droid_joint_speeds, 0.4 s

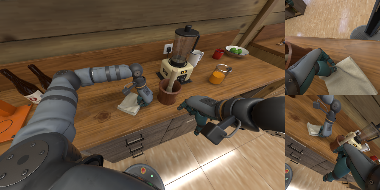R joints 91 50 -73 137 -102 74 -136, 344 -47 162, 0 1 -100, 71 70 1, 62, tips 15 -7 124, 15 97 126, 6 44 74, -10 40 66, -21 39 60. L joints 80 52 -87 100 94 -75 -43, 412 182 25, 0 36 -93, 0 93 36, 0, tips 15 -39 125, 16 -55 125, 7 -45 63, -10 -43 56, -22 -42 51. Torso joints 732. Camera 125 33 490, 59 28 -76, 43 -90 0

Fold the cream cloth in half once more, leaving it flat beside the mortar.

[-0.04, -0.38, -0.09, 0.04, -0.26, 0.11, 0.56, 0.64, -0.001, 0.037, 0.000, 0.000, -0.029, 0.000, 0.000, 0.000, 0.000, 0.000, 0.000, 0.000, 0.000, 0.000, 0.000, -0.01, 0.08, 0.08, -0.01, 0.14, 0.02, -0.11, 0.78, -0.001, 0.060, 0.007, -0.005, -0.056, 0.007, 0.000, 0.001, 0.012, 0.000, 0.005, 0.014, -0.002, 0.002, 0.009, 0.000]
